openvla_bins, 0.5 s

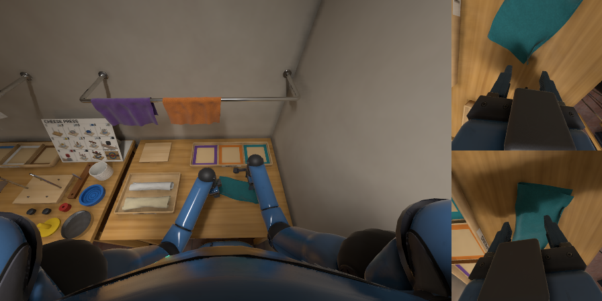R 141 187 900, 0 59 80, 14 80 -59, 70. L -58 223 856, 11 50 86, 27 82 -51, 60. Base. Camera 903, 0 -59 -80

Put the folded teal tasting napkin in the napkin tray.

113 115 141 127 87 72 183 157 145 123 149 114 65 153 128 128 128
